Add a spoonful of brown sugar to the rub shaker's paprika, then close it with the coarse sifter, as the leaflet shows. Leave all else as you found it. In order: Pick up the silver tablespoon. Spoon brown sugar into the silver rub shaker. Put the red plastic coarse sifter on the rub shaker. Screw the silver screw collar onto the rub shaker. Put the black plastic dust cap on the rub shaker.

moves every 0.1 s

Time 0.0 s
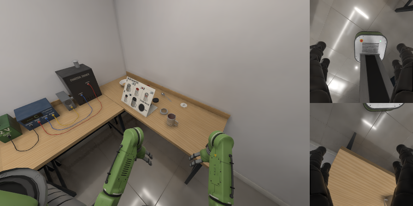C541 R571670309499600500401499512126t518426647i518574647m482574647r482426647e550630238 L474670315500600499599500488126t518574647i518426647m482426647r482574647e451628245 E506541

R500499499 L500500499t500499500i500501500m500501500r500499500
L500500499500499500500t500494500i500506500m500506500r500494500
R500500499500499500500 L501499500500498500500t500488500i500512500m500512500r500488500
R501500499500498500500 L501499501500495500500t500489500i500512500m500512500r500488500
R503499499500497500500 L502499502501493500500t500491500i500511500m500511500r500489500
R504498499500496499500 L503498503501489500500t500494500i500511500m500511500r500489500
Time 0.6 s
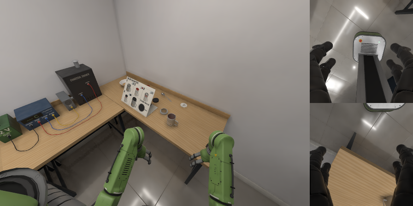C541 R572670309499600500400499509126t518426647i518574647m482574647r482426647e550630238 L475670316500600499600500494105t518561647i518440647m482440647r482560647e451628246 E506541

R505498499500495499500 L504497504501486499500t500495500i500511500m500511500r500489500
R506498499501494499500 L505496505501483499500t500495500i500511500m500511500r500489500
R507497499501494499500 L505496506501482499500t500493500i500511500m500511500r500489500
R507497498500493499500 L506494507501481499500t500492500i500511500m500511500r500489500e503497508
R508498498500493499500 L506494507501481499500t500491500i500512500m500512500r500488500
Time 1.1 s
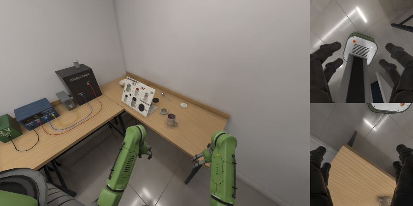C541 R575669309501600501400501499126t518426647i518574647m482574647r482426647e551629239 L477669319502600501597498524079t518551647i518456647m482456647r482544647e452630249 E506541

R508498499500493499500 L506494507501481499500t500491500i500512500m500512500r500488500
R507498499500493499500 L506495506501480499500t500491500i500512500m500512500r500488500e503497506
R507497498500493499500 L506494506501480499500t500492500i500505500m500505500r500495500
R507498498500493499500 L506493506501481499500t500490500i500505500m500505500r500495500
R507498498500493499500 L506494505501481498500t500488500i500503500m500503500r500497500e503497507
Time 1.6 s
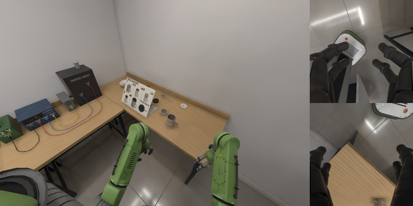C541 R578670309502600501401502487126t518426647i518574647m482574647r482426647e551629239 L480668322502600503585497553054t518539647i518469647m482469647r482531647e454630253 E506541

R507497498501493499500e501501501 L506493506501481498500t500496499i500509498m500509498r500491498
R507497498501493499500 L507493506501481499500t500485496i500525492m500525492r500475492e503496507
R507498498500493499500 L507494506500480499500t500498500i500502500m500502500r500498500
R507496499500493499500 L506492506501480498500t500488497i500510497m500510497r500490497
R507498498500493499500 L506493506501481498500t500504502i500487504m500487504r500513504e503495506
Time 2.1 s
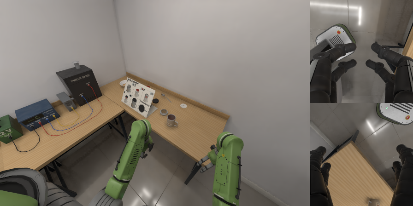C541 R582670308503600501403503475126t518426647i518574647m482574647r482426647e551629239 L484665325503600505561494579026t518525645i518483644m482483644r482517644e456630257 E506541

R508497498501493499500e501500501 L506492506501481498500t500503501
R508496498501493499500 L506493506500481498500e504494507
R507498498500493499500 L506493506500480498500
R507496499500493498500 L506490507501480498500i500498500m500498500r500502500e504493507
R507498498500493498500 L506493506501481498500
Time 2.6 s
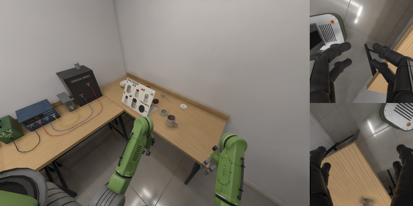C541 R587670308505600502408505461126t518426647i518574647m482574647r482426647e551629239 L488663329505600507526492596039t518528646i518473647m482473647r482527647e457628260 E506541

R507497498500493499500 L506492507500481498500e504494507
R507497498500493499500 L506492507500481498500
R507496499500493499500 L505491506500481498500
R507497499500493499500 L505491506500481498500e503494506
R507497499501494499500 L505491506500480498500
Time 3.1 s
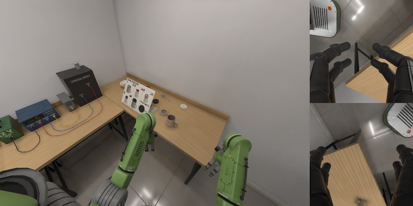C541 R591669307506600503414507450126t518426647i518574647m482574647r482426647e552628240 L492659333505599509492492599040t518528646i518472647m482472647r482528647e459626264 E506541

R508497498501494499500 L506491506500481498500
R508497498500493499500 L506491506501481497500
R507498498500493499500 L506492506501481497500e503495506
R507497499500493499500 L506492507500480497500
R507497498500493499500 L506491506500481497500
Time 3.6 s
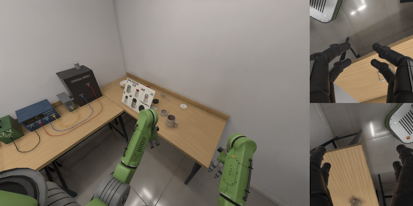C541 R595668307507600504420508440126t518426647i518574647m482574647r482426647e553627240 L496655337506599511458493590040t518528646i518472647m482472647r482528647e461623268 E506541

R507497498500493499500 L506491506500481497500e504495507
R506498498500493499500 L506491506500481497500
R506497498501493499500 L505491505500481497500
R507497499501493499500 L505491506500481497500
R508497499500493499500 L505491506500480497500e504493507
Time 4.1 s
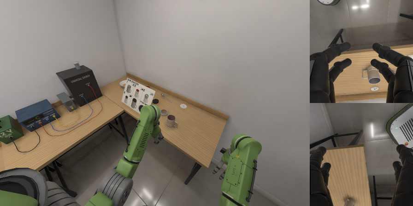C541 R599667307508600506429510430126t518426647i518574647m482574647r482426647e553626241 L499650341507599513429496571040t518528646i518472647m482472647r482528647e464622272 E506541

R508497499500493499500 L505490507500480497500
R508497499500493499500 L505490506500481497500
R507498498500493499500 L506490506500481497500
R507498498500493498500 L506490506500481497500e505492508
R506498497501493499500e502504501 L506490507500481497500
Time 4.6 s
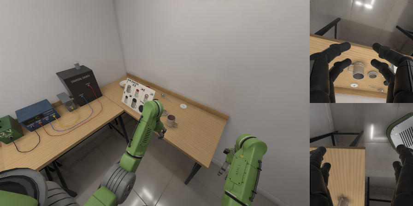C541 R603666306509599507439511422126t518426647i518574647m482574647r482426647e554625242 L503646345507599515409500542040t518528646i518472647m482472647r482528647e466619275 E506541

R506497498501493499500 L506489507500481496500e504491507
R506497498500493499500e503504503 L506490506499481496500
R507496499500493499500 L506489505499481496500
R507498499500493499500 L505492505500481497500e504495507
R507497499500493499500 L506489507500481496500
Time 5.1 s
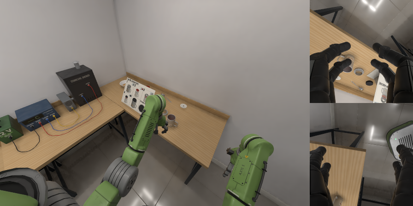C541 R606664306509599508448512415126t518426647i518574647m482574647r482426647e556625243 L506640348508598516401506512040t518528646i518472647m482472647r482528647e468614279 E506541

R507498498500493499500 L506490506500481496500e504492507
R507498498501493499500 L506490506500481496500
R507496499501493498500 L505490506500481496500e504491507
R506496498500493498500 L505489507499481496500
R506496498500493499500 L504490506499481496500e504491507
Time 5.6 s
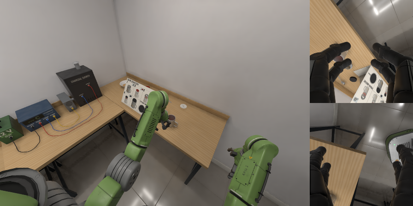C541 R611664306510599510461513409126t518426647i518574647m482574647r482426647e556625243 L510636353508598517404513474040t518528646i518472647m482472647r482528647e471611283 E506541

R507497498500493499500 L505490506500481496500
R507497499500493499500e505504504 L505489506500481496500e504493506
R507498499500494499500 L505489505499481495500
R507498499500494499500 L505489505499481495500
R507497499500493499500 L504490506499481496500e504492507
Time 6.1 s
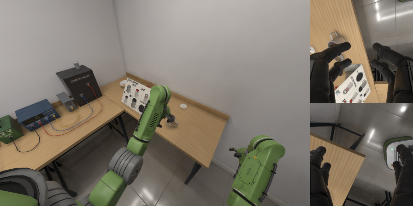C541 R615662305510599511472513405126t518426647i518574647m482574647r482426647e558625245 L513630357509598519420519443040t518528646i518472647m482472647r482528647e473607286 E506541

R506496498501492499500 L504490507500481496500
R506496498501493499500 L504489507500481496500e504491507
R506497497500494499500 L505490506499482495500
R506497498500494499500 L505489506499483495500
R505498498500494499500 L504491505500486496500
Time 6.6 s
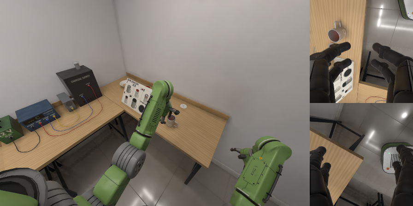C541 R619661305510599513484514402126t518426647i518574647m482574647r482426647e560624245 L516626361510597520444522420040t518528646i518472647m482472647r482528647e475604290 E506541

R504498499500496499500 L503493503500489497500e503493503
R502498499500497499500 L501495502500492498500
R501498498 L500496500500495499500
R500499498500499500500 L499498499500497499500
hold
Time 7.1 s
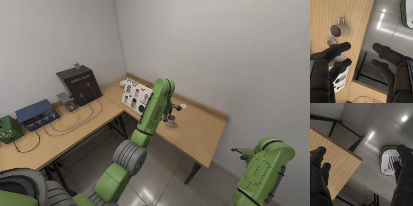C541 R620661304510599513490514402126t518426647i518574647m482574647r482426647e561624246 L517623363510597521456523413040t518528646i518472647m482472647r482528647e476602291 E506541

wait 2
L499499499
R498498498 L498499498
hold
L497499498
R498499499
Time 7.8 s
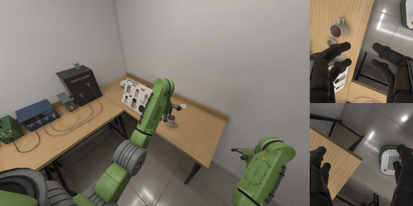C541 R620661304510599513490514402126t518426647i518574647m482574647r482426647e561624246 L517623363510597521457523413040t518528646i518472647m482472647r482528647e476602290 E506541

hold
R499496499 L499497499
R499496499 B502502498
B506506494
B513511488
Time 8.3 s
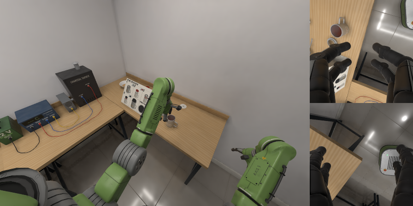C541 R620660305510599513490514402126t518426647i518574647m482574647r482426647e560624247 L516622363510597521456524413040t518528646i518472647m482472647r482528647e475602291 E506541

L497500501 B520517482
B528523476
B534528470
B539532465
B544536461
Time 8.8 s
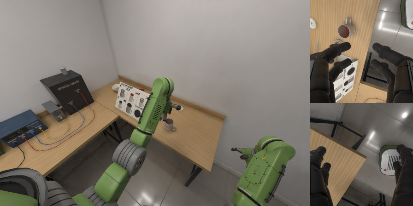C541 R620660305510599513490514402126t518426647i518574647m482574647r482426647e561624246 L516623363510597521457524413040t518528646i518472647m482472647r482528647e476602291 E506541

B549539457
B552542454
B555543452
B557545450
B558546449
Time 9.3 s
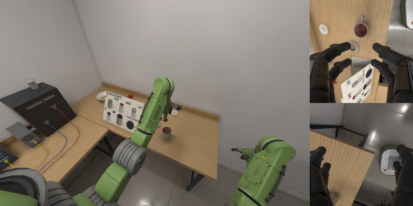C541 R620660305510599513490514402126t518426647i518574647m482574647r482426647e559624249 L517622363510597521457524413040t518528646i518472647m482472647r482528647e476601295 E506541

B558547448
B558546449
B556544451
B553542454
B549540456
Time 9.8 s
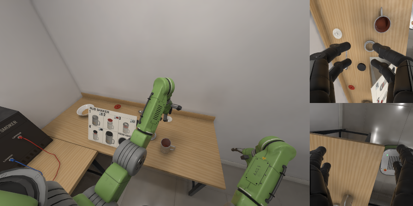C541 R620660304510599513490514402126t518426647i518574647m482574647r482426647e560624247 L517623363511597521457523413040t518528646i518472647m482472647r482528647e476601293 E506541

R501500498 B545537460
B540533464
B535528469
B529523474
B522518480
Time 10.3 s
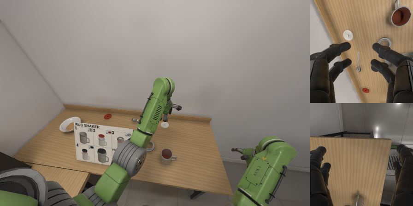C541 R620660304510599513490514402126t518426647i518574647m482574647r482426647e562624245 L517623362511597521457523413040t518528646i518472647m482472647r482528647e477601289 E506541

B515513487
B508508493
hold
hold
hold
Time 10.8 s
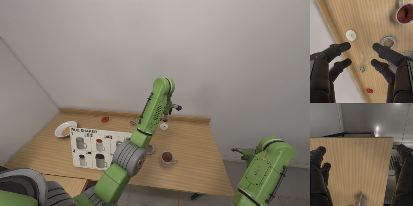C541 R620660303510599513490514402126t518426647i518574647m482574647r482426647e561623244 L517623362510597521457523413040t518528646i518472647m482472647r482528647e477601289 E506541

hold
hold
hold
hold
hold
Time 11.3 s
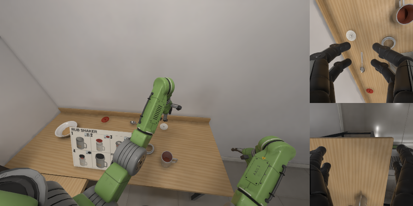C541 R620660304510599513490514402126t518426647i518574647m482574647r482426647e561624246 L517623363510597521457523413040t518528646i518472647m482472647r482528647e476601290 E506541

hold
hold
hold
B503505500
B509514500
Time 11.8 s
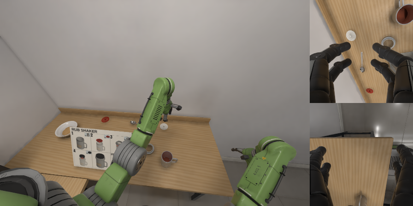C541 R620660304510599513490514402126t518426647i518574647m482574647r482426647e560624246 L516622363510597521456523413040t518528646i518472647m482472647r482528647e475601291 E506541

B517525500
B523535501
B528544501
B533551501
B536555500
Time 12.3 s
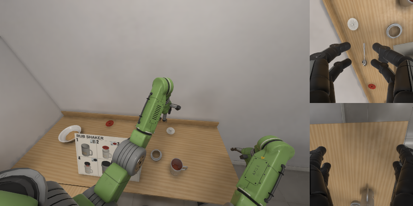C541 R619660305510599513490514402126t518426647i518574647m482574647r482426647e556624249 L515623363510597521457523413040t518528646i518472647m482472647r482528647e472602294 E506541

B537557500
B537557501
B536555501
B533551501
B529545500
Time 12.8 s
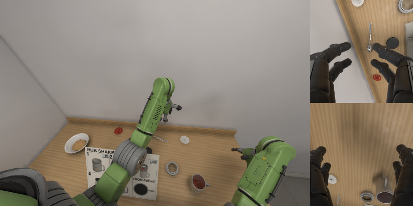C541 R620660304510599513490514401126t518426647i518574647m482574647r482426647e561624245 L517623362510597521457523413040t518528646i518472647m482472647r482528647e477601290 E506541

B525538500
B519529500
B512518501
B505508501
hold
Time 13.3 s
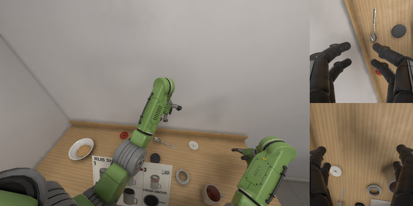C541 R621660303511599513490514401126t518426647i518574647m482574647r482426647e563623244 L517623362511597521457523413040t518528646i518472647m482472647r482528647e478601289 E506541

hold
hold
hold
hold
hold
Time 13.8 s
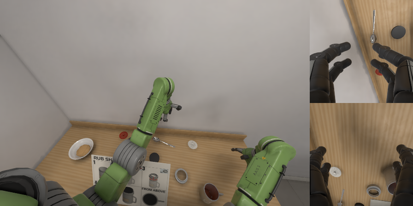C541 R620660305510599513490514402126t518426647i518574647m482574647r482426647e560624246 L516622363510597521457523413040t518528646i518472647m482472647r482528647e476601291 E506541

hold
hold
hold
hold
L499500499t500495500i500505500m500505500r500495500
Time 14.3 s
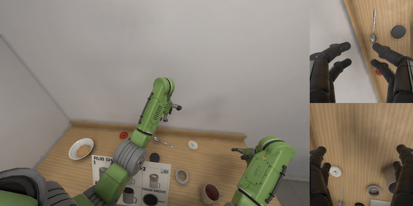C541 R620660304510599513490514402126t518426647i518574647m482574647r482426647e560624246 L517622363510597521457523413040t518528646i518472647m482472647r482528647e476601291 E506541

L498502500
L499507500499500501500t500499500i500501500m500501500r500499500
L499513499499499502500t500492497i500513496m500513496r500487496
L500519498499499502500t500499500i500502500m500502500r500498500
L501523497499499502500t500492498i500512497m500512497r500488497
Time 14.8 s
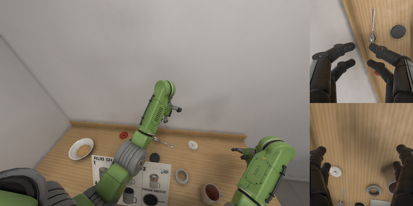C541 R620660304510599513490514402126t518426647i518574647m482574647r482426647e561624246 L517628362508598520457521412022t518520645i518482645m482482645r482518645e477604290 E506541

L501526497499499503500t500503502i500496502m500496502r500504502
L501528497499499503500i500496501m500496501r500504501
L501529498498499503500
L502529498498498503500
L502529499498498503500
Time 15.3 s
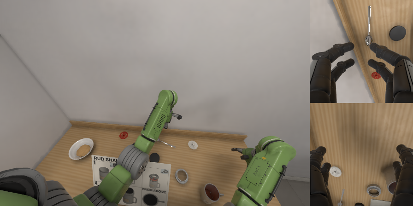C541 R620660304510599513490514402126t518426647i518574647m482574647r482426647e561624246 L518643362502599517458516411028t518522647i518478646m482478646r482522646e478611290 E506541

L501530499499499503500
L501530499499499503500
L501529499499499503500
L502529499498499503500
L502530498498499503500
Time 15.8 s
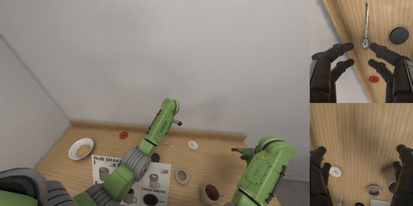C541 R620660304510599513490514402126t518426647i518574647m482574647r482426647e561624246 L519658362496599513459510409029t518523647i518478646m482478646r482522646e480617290 E506541

L502529498499499503500
L501529498499499503500
L501528498499499503500e504503502
L501528498499498503500
L501528499499498503500
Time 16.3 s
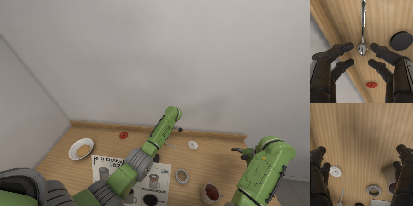C541 R620660304510599513490514402126t518426647i518574647m482574647r482426647e561624246 L520674361489599510461505408029t518523647i518478646m482478646r482522646e482620291 E506541

L501529499498499503500
L501528499498499502500
L501526499499499502500
L501521499
L500516498500500501500
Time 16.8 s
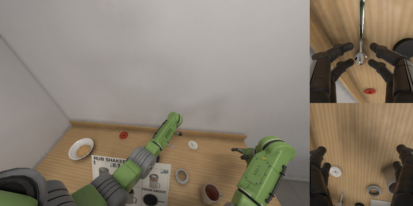C541 R620660304510599513490514402126t518426647i518574647m482574647r482426647e560624245 L521688361484598507462500407029t518523647i518478646m482478646r482522646e485621293 E506541

L499510498500500501500
L498506498
hold
L499500499
hold
hold
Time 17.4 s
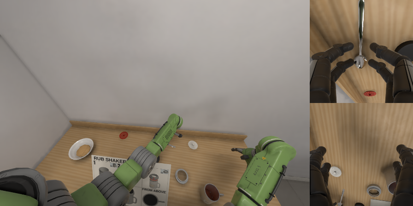C541 R620660304510599513490514402126t518426647i518574647m482574647r482426647e561624246 L522691361483598507462500407029t518523647i518478646m482478646r482522646e486621294 E506541

hold
hold
L498500499
L498501499
hold
L499500499
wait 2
L499500499
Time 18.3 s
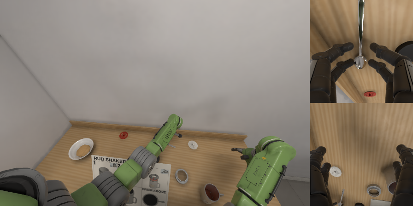C541 R620660304510599513490514402126t518426647i518574647m482574647r482426647e561624246 L521692361483598507462500407029t518523647i518478646m482478646r482522646e486621294 E506541

L499502499
L499506499
L499508499
L499511499
L499511499
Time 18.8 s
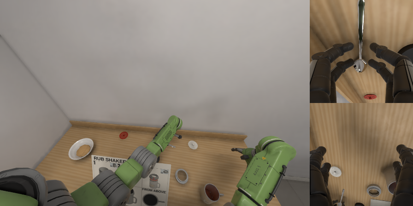C541 R620660304510599513490514402126t518426647i518574647m482574647r482426647e561624246 L521696361483598507462500407029t518523647i518478646m482478646r482522646e486622294 E506541

L499512499
L499512499
L499512499
L499512499
L500511499
